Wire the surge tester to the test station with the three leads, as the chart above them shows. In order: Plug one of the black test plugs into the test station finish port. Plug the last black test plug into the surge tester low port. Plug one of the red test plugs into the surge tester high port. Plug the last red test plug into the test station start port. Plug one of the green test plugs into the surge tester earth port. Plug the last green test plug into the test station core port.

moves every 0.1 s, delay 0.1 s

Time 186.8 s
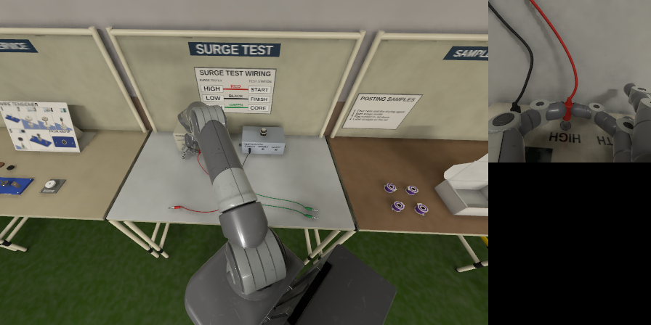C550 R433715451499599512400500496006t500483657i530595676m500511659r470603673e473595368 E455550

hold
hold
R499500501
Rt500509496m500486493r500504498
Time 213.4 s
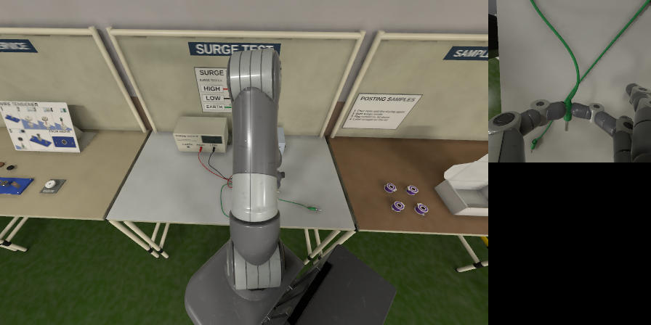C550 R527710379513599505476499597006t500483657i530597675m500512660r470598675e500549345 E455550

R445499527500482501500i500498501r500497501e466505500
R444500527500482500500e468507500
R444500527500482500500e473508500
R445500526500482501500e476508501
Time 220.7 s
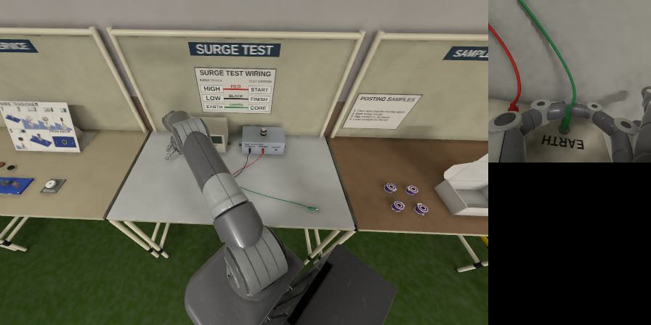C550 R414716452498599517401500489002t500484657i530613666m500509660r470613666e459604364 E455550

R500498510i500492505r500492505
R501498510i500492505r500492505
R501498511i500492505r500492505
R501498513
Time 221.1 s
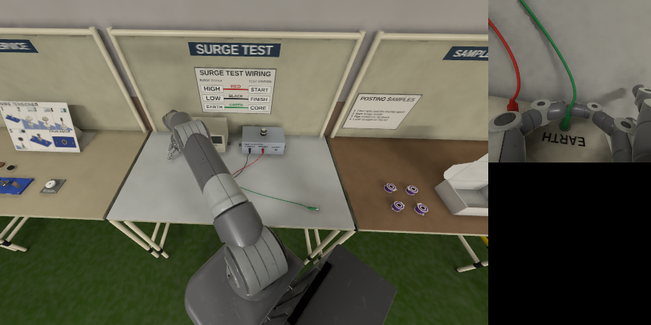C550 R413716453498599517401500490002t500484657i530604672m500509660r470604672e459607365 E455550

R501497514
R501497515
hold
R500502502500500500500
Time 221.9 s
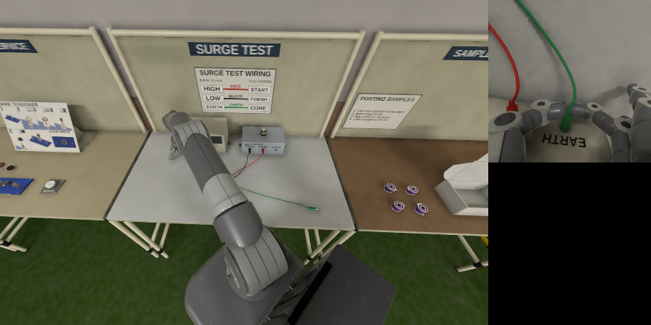C550 R413717453498599517400500491001t500484657i530599675m500509660r470599675e459606364 E455550

R499501503
R499500502t500511494i500501499m500482488r500501499
R500500499t500503497i500511493m500493494r500511493
R501497496t500494501i500520487m500508499r500520487
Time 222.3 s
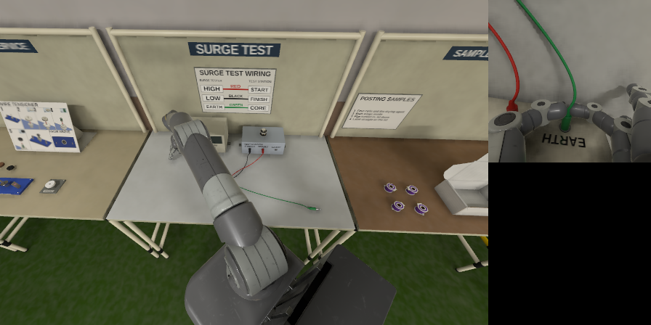C550 R413717452498599517400500491002t500484657i530602673m500509660r470602673e459605363 E455550

R502491492t500490502i500521485m500514500r500521485
R507483486499500500500t500490503i500515489m500515501r500515488
R518474478499503500500t500494500i500508493m500511500r500508493
R529470473500506500500m500504500
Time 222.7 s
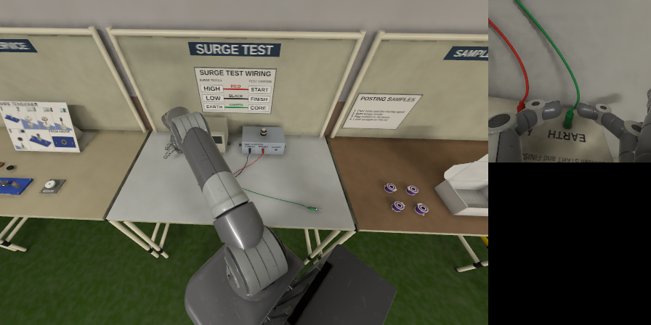C550 R417710446498599517400500492026t500475659i530623658m500524660r470623658e461592361 E455550

R538472470500510500500m500499500
R543477468499514500500
R548483469498516499500
R552489471498517499500
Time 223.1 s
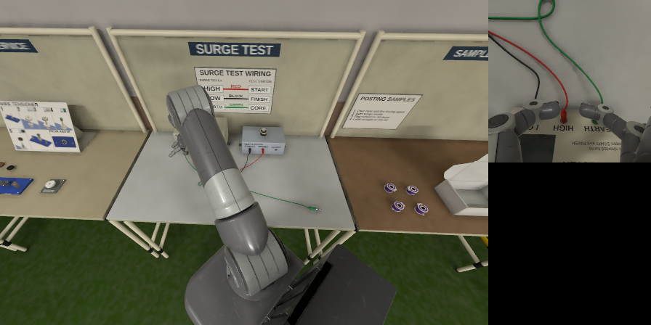C550 R436699433501599517401499512027t500474657i530624657m500524660r470624657e468568352 E455550

R554493472499517500500
R555496472499517500500
R555497472498516499500
R555497472498516499500
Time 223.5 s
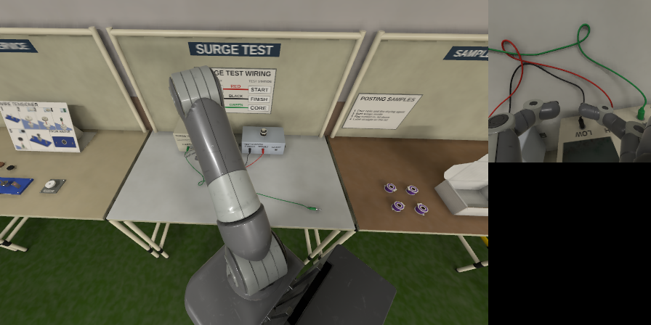C550 R460697420505599515407499536027t500474657i530625657m500524660r470624657e476556346 E455550

R557497473499516500500
R556498474499516500500
R554499476499516499500
R551499476499516499500
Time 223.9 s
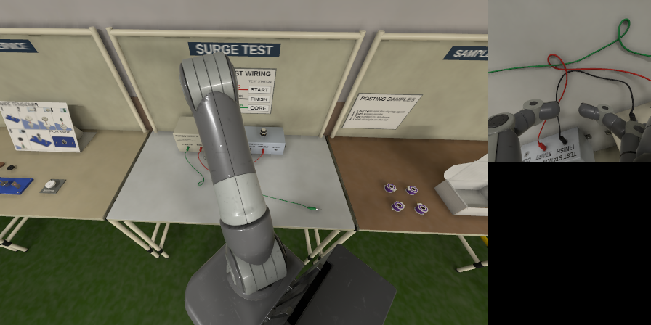C550 R485696408508599513419499559027t500474657i530625657m500524660r470624657e484548341 E455550

R552499476500516500500
R555501477500516500500
R557502477499516500500
R556502476499516500500
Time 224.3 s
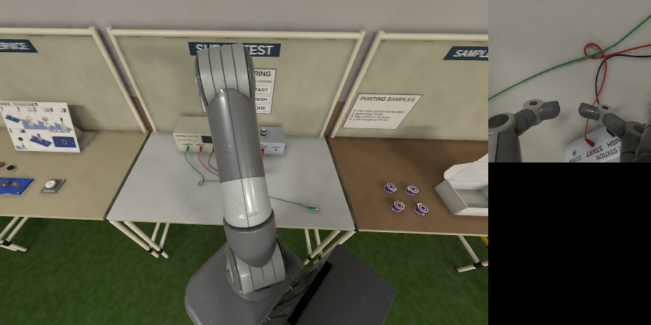C550 R509696397510599511436498577027t500474657i530625657m500524660r470624657e494544338 E455550

R556501476500516500500
R556501477500516500500
R556502478499516500500
R556504477499516500500
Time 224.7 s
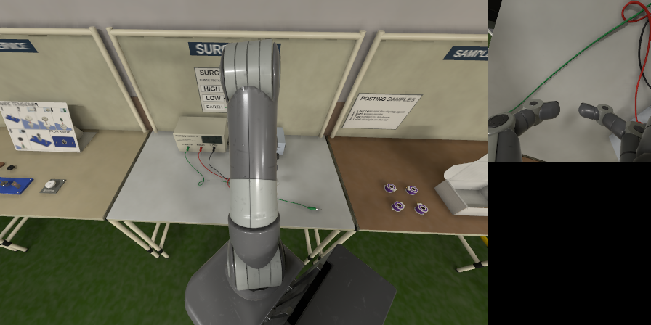C550 R535697387512599508458498591027t500474657i530625657m500524660r470624657e506542337 E455550

R556505475500516499500
R555507473500516499500
R555510473500516500500
R555513475500516500500
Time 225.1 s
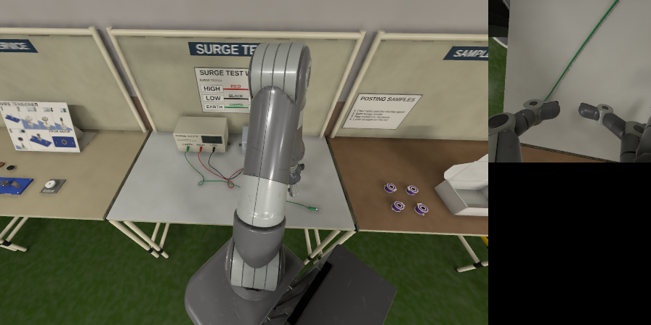C550 R560700375514599505481498598027t500474657i530625657m500524660r470624657e521544338 E455550

R553516476500516500500
R547519478500516500500
R539520482501515500500
R530518487501513499500
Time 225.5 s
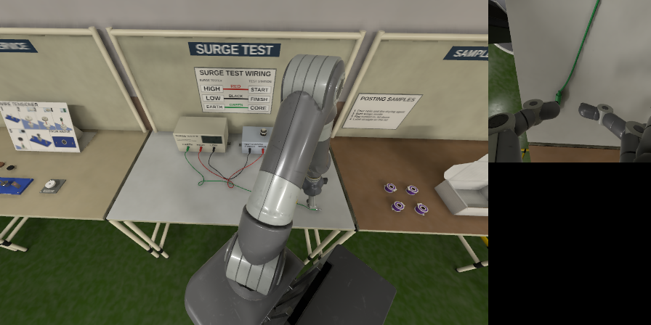C550 R581709365513599501506498600027t500474657i530625657m500524660r470624657e537551340 E455550

R517513491500509499500
R507508496500505499500
R502504498
hold
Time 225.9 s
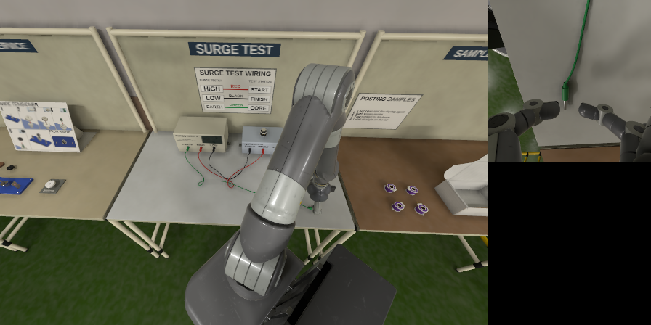C550 R586713363514599500516498599027t500474657i530625657m500524660r470624657e541554342 E455550

R500500500500500500500
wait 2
R497508498500498500500
R495516497500496500500
R496521497
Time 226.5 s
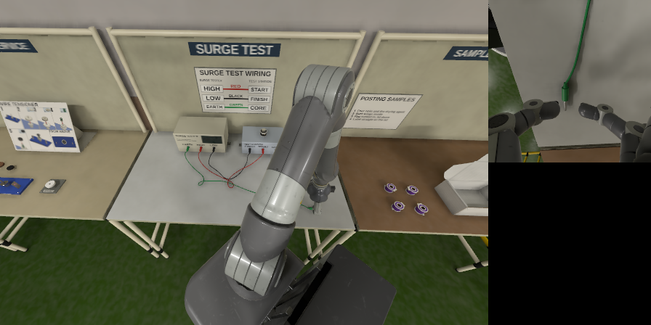C550 R585716362514599500514498599027t500474657i530625657m500524660r470624657e542557343 E455550

R497522498501498500500
R499516499
R500509499
R500504499500500500500
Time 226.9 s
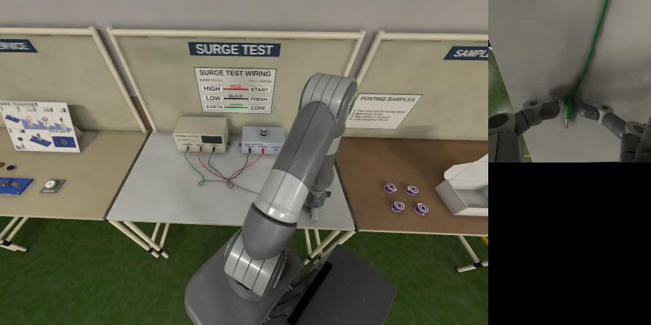C550 R584724362514599501511497599027t500474657i530625657m500524660r470624657e546562346 E455550

hold
R500500500
hold
Rt500504500m500496500
R500501500t500505500m500495500
Rm500495500
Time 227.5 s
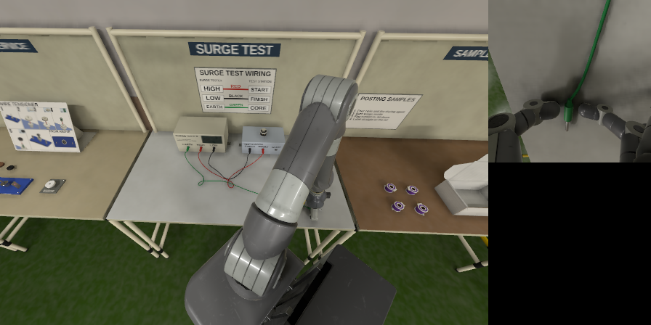C550 R584724362514599501511497599023t500476657i530625657m500522660r470624657e547562346 E455550

R499501500t500503501m500495501
Rt500503501m500495501
Rm500495500
Rt500503500m500495500
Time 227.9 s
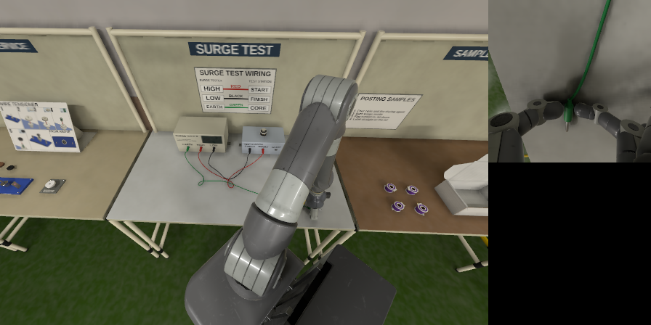C550 R584724362514599501511497599012t500480658i530625657m500515660r470624657e547562346 E455550

Rt500504500m500495500
Rt500501499i500499501m500497498r500500501
Rt500505497i500495504m500490494r500496504
Rt500508495i500493506m500484490r500493506
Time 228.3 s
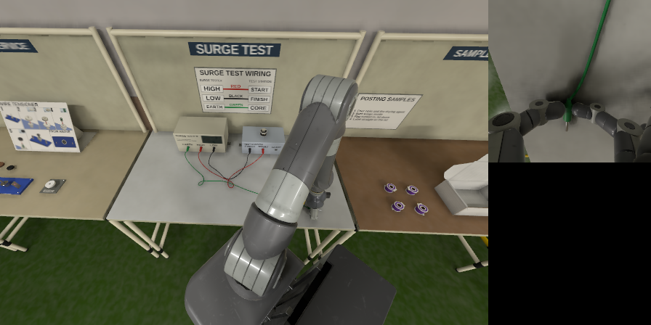C550 R584724362514599501511497599009t500481657i530624657m500513660r470625657e547562346 E455550

Rt500509495i500492506m500483490r500493506
Rt500511495i500492506m500482490r500492506
Rr500492506
Ri500492506r500492506
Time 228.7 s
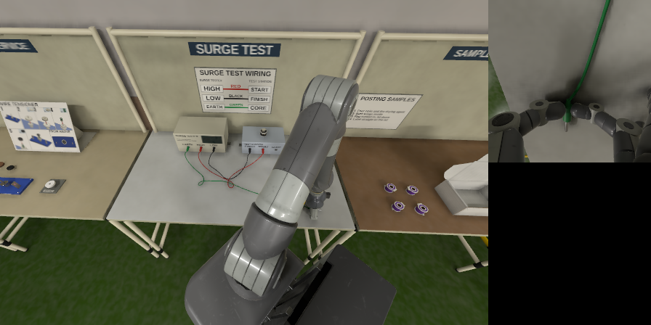C550 R584724362514599502511497599006t500482657i530619661m500511659r470615665e547562345 E455550

Ri500499501r500498501
Ri500510491r500510493
Rr500510493
Ri500509492r500510492
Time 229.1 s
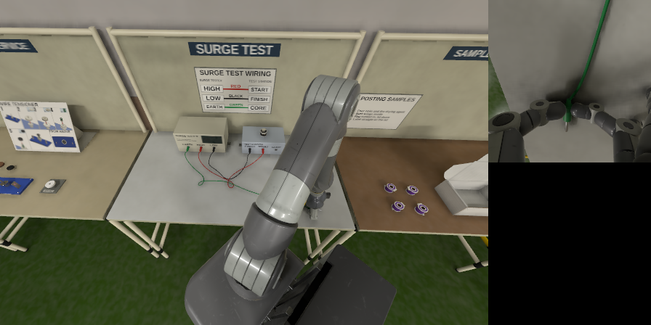C550 R584724362514599502511496599006t500483657i530623658m500512659r470616664e547562345 E455550

Ri500502498r500506494
Ri500498502r500504496
Rr500504496
hold
hold
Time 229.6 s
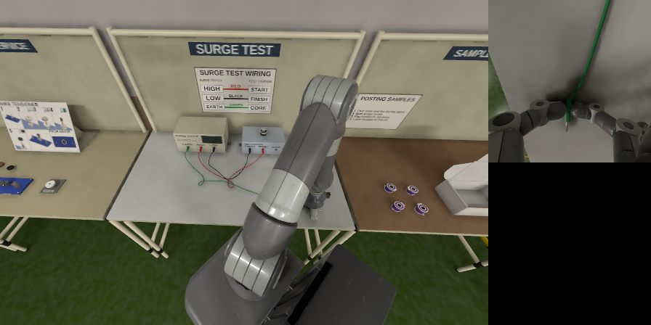C550 R584724362514599501511497599006t500483657i530626655m500512659r470620661e547562346 E455550

hold
R500494501
R499485504500499500500
R494474513500495500500
R487468524500490500500
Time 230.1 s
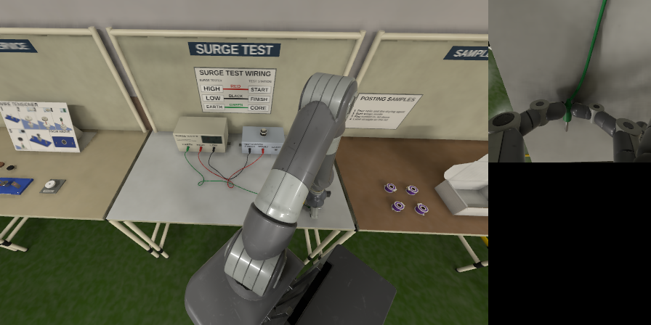C550 R583720363514599502509497600006t500482657i530626655m500511660r470619662e543557344 E455550

R479474537499480500500e471486500
R472484547499470500500e476495506
R467493551499465500500e485500507
R466497550499463500500e492504508
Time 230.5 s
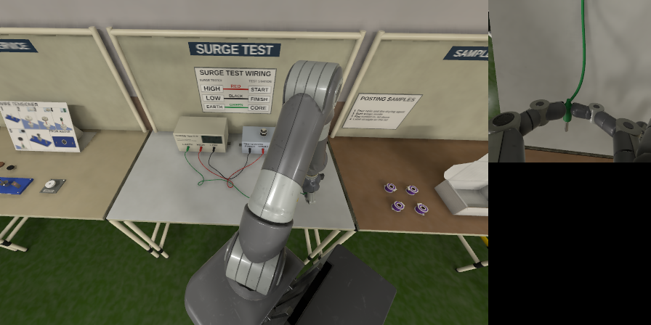C550 R573710381513599506473498596006t500482657i530626655m500511660r470619662e533553345 E455550

R466498549499463500500e495506508
R466499549500463500500e499508508
R467501549500463501500e502511510
R470502551500463501500e506516513
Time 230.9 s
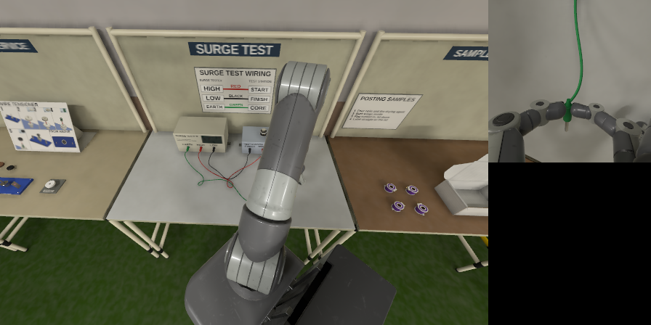C550 R558709403508599510424499565006t500482657i530626655m500511660r470619662e531557349 E455550

R476504554500464500500e511522514
R483507553501466500500e515528516
R492509547501472500500
R499509540501480500500
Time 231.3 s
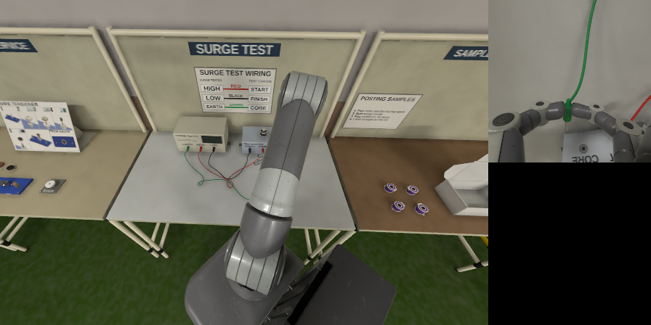C550 R548712427502599512401500517006t500482657i530626655m500511660r470619662e536569356 E455550

R500508528501490500500
R500505516501497500500
R500501506
hold
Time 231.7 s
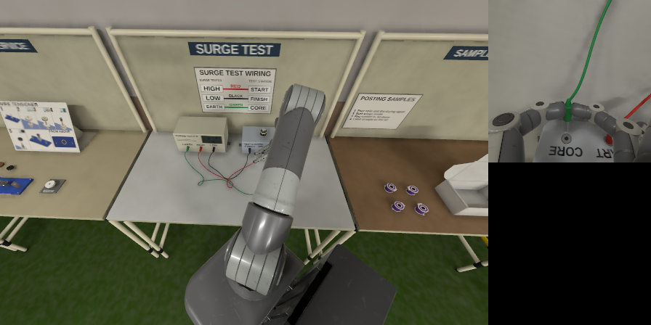C550 R548715437500599512400500502006t500482657i530626655m500511660r470619662e538576360 E455550

R501500500
hold
hold
R500500501
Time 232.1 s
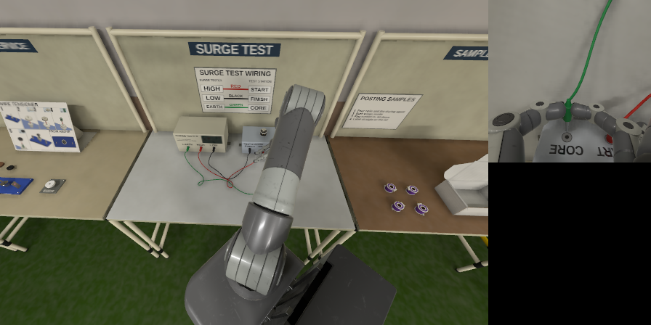C550 R548715438500599513400500503006t500482657i530626655m500511660r470619662e538576360 E455550

R500499504
R499500505500499501500
R499501505
R501500504500499500500
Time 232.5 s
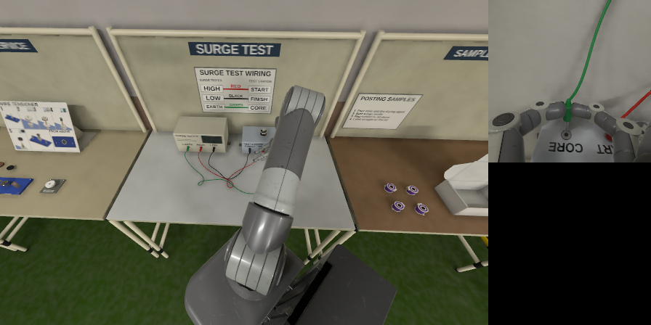C550 R548715440499599513400499502006t500482657i530626655m500511660r470619662e538577361 E455550

R500499505
R499500505
R500500505
R500500505
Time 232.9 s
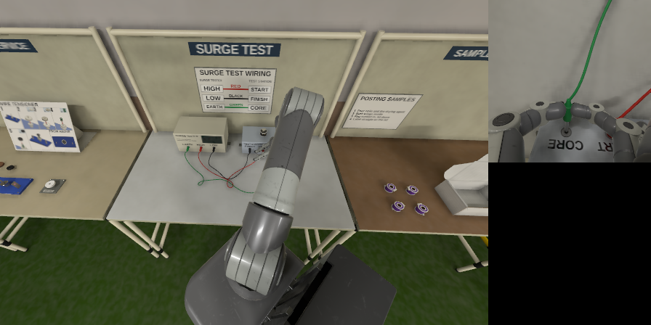C550 R548715442500599513400499501006t500482657i530626655m500511660r470619662e538578361 E455550

R499500505
R499500505
R500499505
R500499505
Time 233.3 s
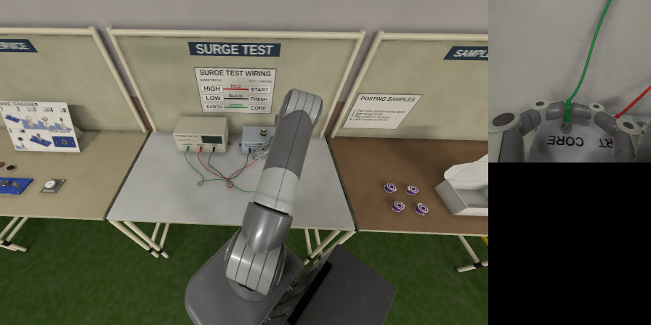C550 R548715444500599513400499501006t500482657i530626655m500511660r470619662e538580362 E455550

R500499505
R500500506500498500500
R500500507500497500500
R500500504500498500500
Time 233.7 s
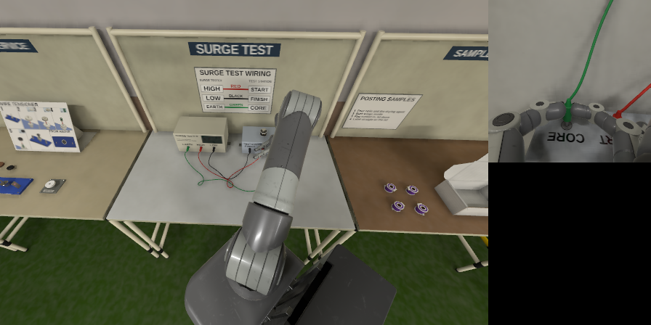C550 R548715446499599512400499499006t500483657i530626655m500511660r470619662e538582363 E455550

hold
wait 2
Rt500505497m500491495r500502498
R499500501t500499500m500499500r500501500
R499501500t500498500m500501500
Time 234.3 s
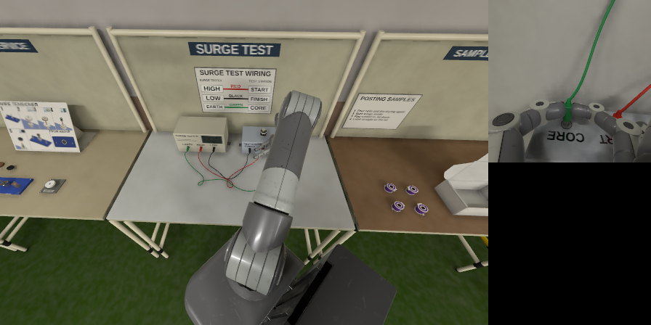C550 R548715446499599513400499499007t500482657i530626655m500512660r470618663e538581363 E455550

Rt500497500m500502500r500501499
R500502496501498500500t500497500m500503500
R500502492502496500500t500495500m500507499r500501500
R501501491503494500500i500499501m500507500r500503497
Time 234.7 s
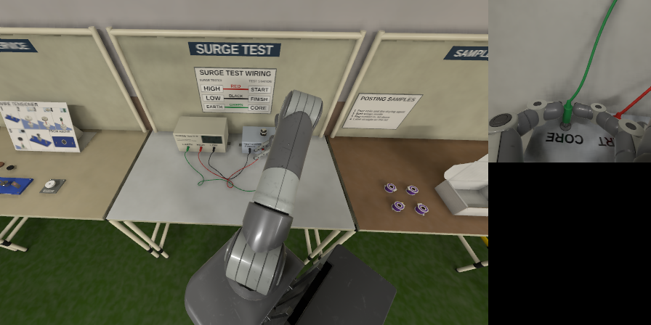C550 R548716444499599514400499495015t500478657i530626655m500516660r470620661e539580362 E455550

R501501492504493500500t500498501m500504500r500504497
R500501495502495500500t500501501i500499501r500504496
hold
Rr500505496
